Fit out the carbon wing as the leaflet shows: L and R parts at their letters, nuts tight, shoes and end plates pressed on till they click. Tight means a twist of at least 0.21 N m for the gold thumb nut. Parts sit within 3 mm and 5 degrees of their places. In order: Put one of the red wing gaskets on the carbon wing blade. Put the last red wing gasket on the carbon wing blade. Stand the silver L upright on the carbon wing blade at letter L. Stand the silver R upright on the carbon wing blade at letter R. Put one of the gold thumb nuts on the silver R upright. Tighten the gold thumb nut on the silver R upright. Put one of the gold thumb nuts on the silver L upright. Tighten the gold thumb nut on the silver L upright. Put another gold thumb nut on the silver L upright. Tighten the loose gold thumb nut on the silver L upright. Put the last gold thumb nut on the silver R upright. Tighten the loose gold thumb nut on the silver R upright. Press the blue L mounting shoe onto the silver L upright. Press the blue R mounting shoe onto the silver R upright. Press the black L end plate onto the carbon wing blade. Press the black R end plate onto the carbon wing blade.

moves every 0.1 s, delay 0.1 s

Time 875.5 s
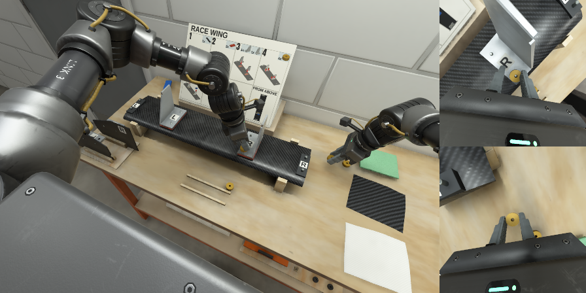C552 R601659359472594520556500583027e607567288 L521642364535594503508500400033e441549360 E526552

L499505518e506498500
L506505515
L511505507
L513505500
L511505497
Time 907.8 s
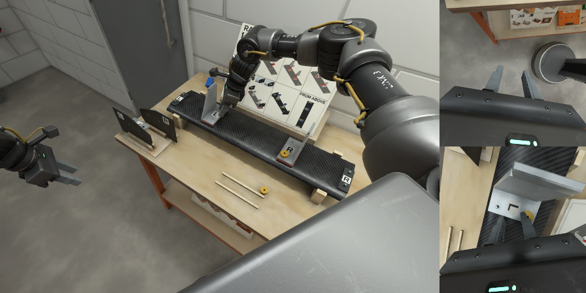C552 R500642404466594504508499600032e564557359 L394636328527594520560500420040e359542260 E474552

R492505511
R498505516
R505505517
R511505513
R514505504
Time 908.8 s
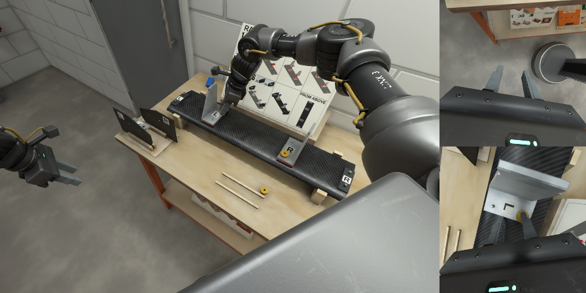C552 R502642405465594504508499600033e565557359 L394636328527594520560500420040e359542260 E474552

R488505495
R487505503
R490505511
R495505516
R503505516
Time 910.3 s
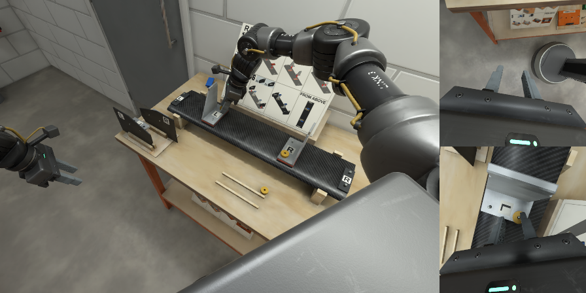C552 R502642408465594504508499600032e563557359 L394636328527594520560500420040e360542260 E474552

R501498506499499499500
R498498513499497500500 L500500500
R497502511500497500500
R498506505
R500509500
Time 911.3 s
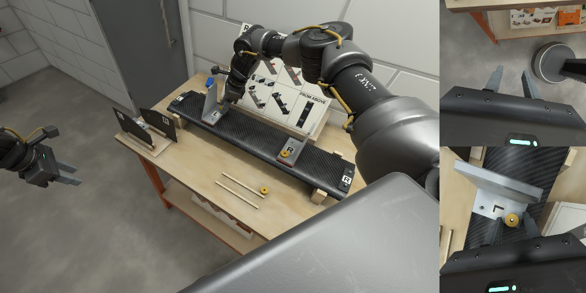C552 R502645412466594502505500600042e556558359 L394636328527594520560500420040e360542259 E474552

R500500499500500500460
R500500500500500500460
R500500500
R500500500500500500472
hold
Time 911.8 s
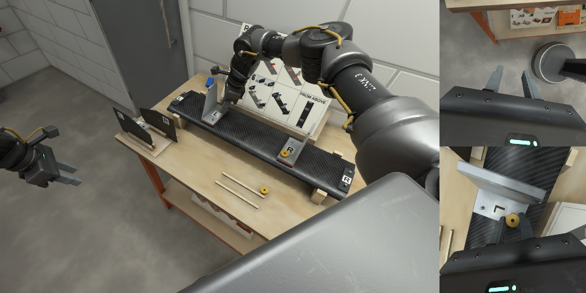C552 R502645411466594502505500600027e556558359 L394636328527594520560500420040e360542260 E474552

hold
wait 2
R500500501500507500500
R500500501500513500500
R500500501500518500500
R501500501500518500500
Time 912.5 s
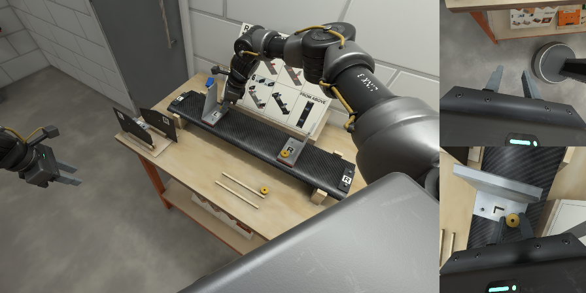C552 R502645411466594505516500599027e559559359 L394636328527594520560500420040e360542260 E474552

R501500501500518500500
R501500501500518500500
R500500501500518500500
R500500501500518501500
R500500501500518501500
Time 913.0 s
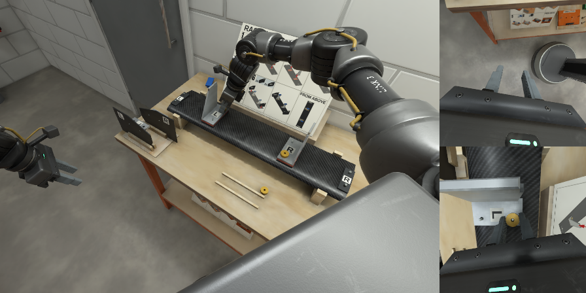C552 R502645412470594515545500589027e564561358 L394636328527594520560500420040e360542260 E474552

R500500501500518500500
R500500501500514500500
R500500501500510500500
R500500501500507500500
R500500501500507500500
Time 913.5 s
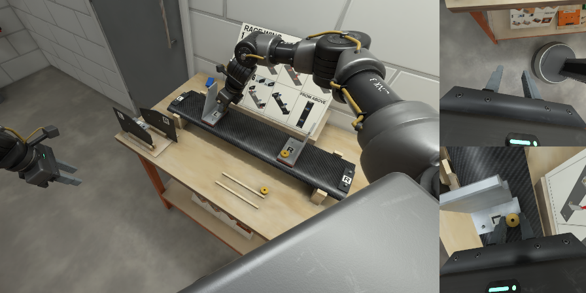C552 R502645412474594522564500577027e565562358 L394636328527594520560500420040e360542260 E474552

R500500501500507500500
R500500500500498500500
hold
hold
hold
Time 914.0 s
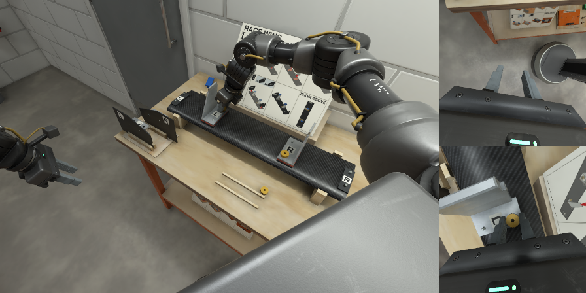C552 R502645412474594522565500576027e565562358 L394636328527594520560500420040e360542260 E474552

hold
R501500500500499500514
hold
hold
R500500499500500500500
R500497499 L502496496
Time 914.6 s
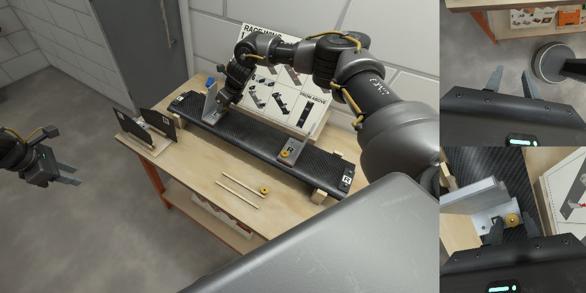C552 R502645412474594522565500576041e565562358 L394636328527594520560500420040e360542260 E474552

R502492498 L506487488
R504486497 L510476478
R505481495 L514468468
R505476495 L516466466
R502472497 L513471472
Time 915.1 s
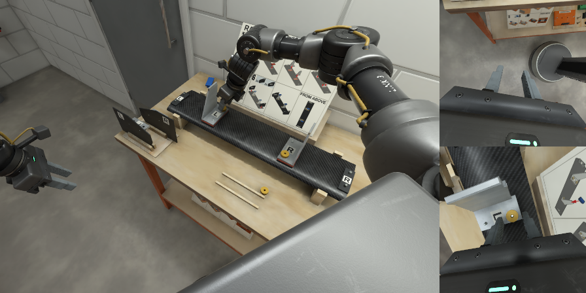C552 R504638410474594522565500576041e568558358 L399624317527594521560500420040e355535251 E474552

R501465499 L509481482
R500456501 L503492492
R499449501
R499445500 L500500500
R500450499e498465498
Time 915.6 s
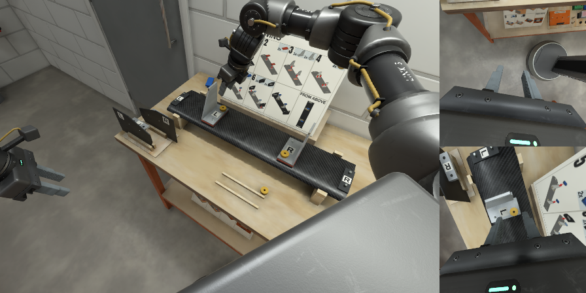C552 R504616410474594522565500576041e570546358 L401620312527594520560500420040e354533247 E474552

R500461499e499469497
R500475499
R500488500
hold
hold
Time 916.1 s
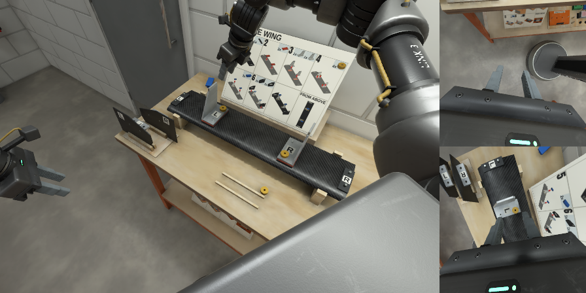C552 R504604410474594522565500576041e570537357 L401620312527594520560500420040e354533247 E474552

hold
hold
hold
E506500
E524500
E544500
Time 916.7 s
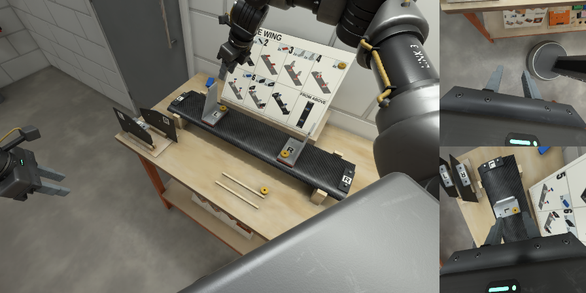C552 R506605410474594522566500575041e571537356 L402620313527594520559500419040e354533249 E475552

E553500
E542500
hold
hold
hold
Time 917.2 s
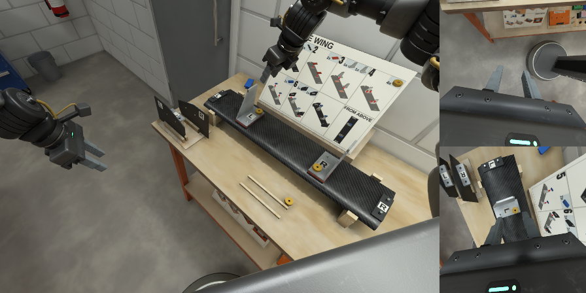C552 R543605405479594527580500561041e595537339 L421620331531594514541500409040e361533278 E486552

hold
hold
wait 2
B500500507
B500500520
R498500500 L499500499 B500500536
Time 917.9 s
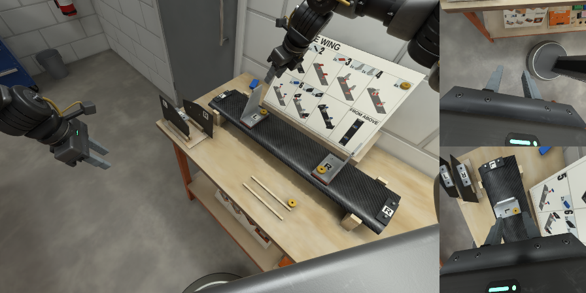C552 R543605404479594527580500560041e595537338 L421620332531594514541500409040e361533279 E487552

B500500550
R495499499 L496501498 B500500561
B500500569
B500500573
R500499500 B500500574
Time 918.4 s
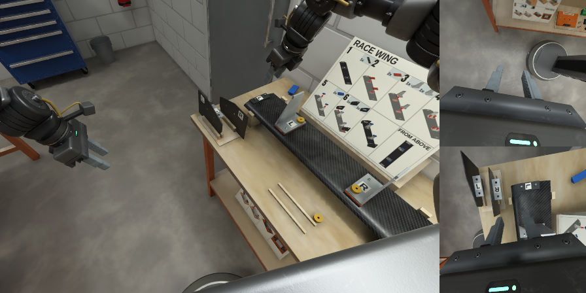C552 R543605404480594527580500560041e595537338 L421620331531594514541500409040e361533278 E487552

B500500572
B500500565
B500500555
R502500499 L501499500 B500500545
L502499500 B500500529
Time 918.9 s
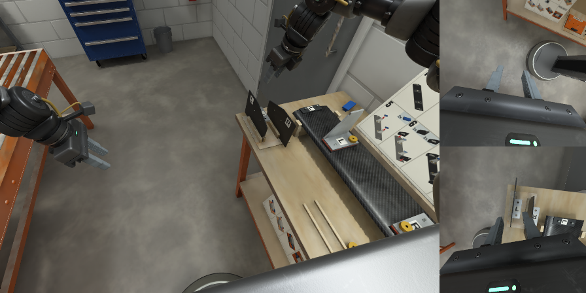C552 R543604404480594527580500560041e595537339 L421620332531594514541500409040e361533278 E487552

B500500514
R504501500 L503499501 B495500503
B483500499
B469500499
R501495494 B457500500
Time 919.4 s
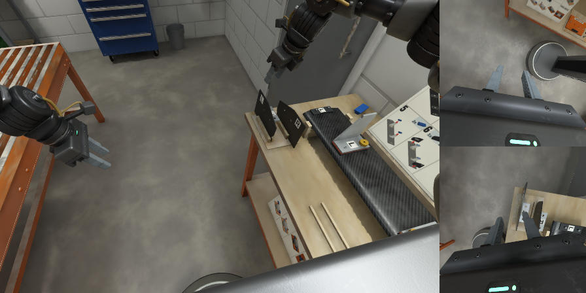C552 R544606404480594526580500560041e596537336 L421620331531594513541499409040e361533276 E487552

B447500500
B440500499
B437500499
B437500500
B441500500
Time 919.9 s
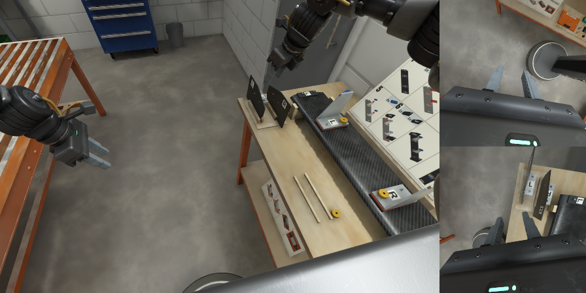C552 R544604404480594527580500560041e595537339 L421620332531594514541500409040e361533279 E487552

B450500500
B459500500
B472500500
B487500500
B497500498
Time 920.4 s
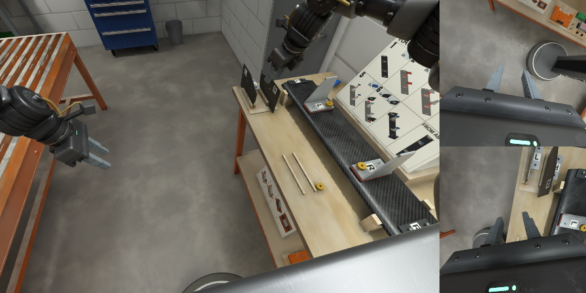C551 R543604405479594528580500560041e595538340 L421619332531594514541501409040e361533280 E487552

B501500493
B501500486
B501500479
R503498497 L502498498 B500500473
B500500468
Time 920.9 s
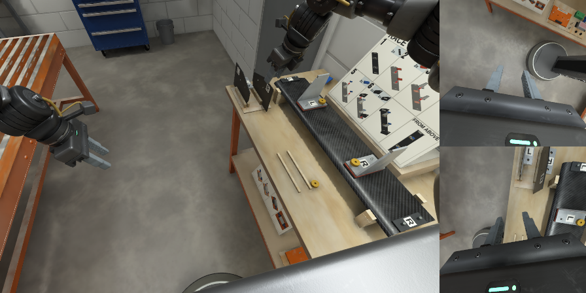C552 R544604404480594527580500560041e596537339 L421620332531594514541500409040e361533279 E487552

L501501501 B500500462
R500501501 B500500456
B500500450
L502499499 B500500446
R502499499 B500500441
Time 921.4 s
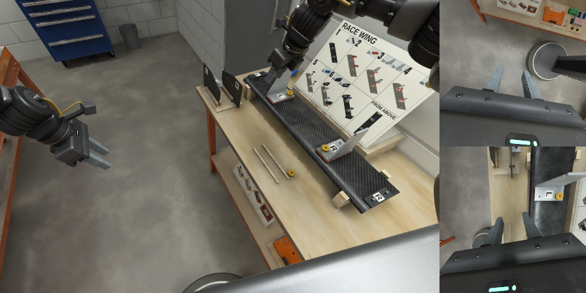C552 R544605404480594527580500560041e596537338 L422620332531594514541500409040e362533279 E487552

L501499500 B500500436
R501500500 B500500432
B500500429
L501500500 B500500425
B500500421
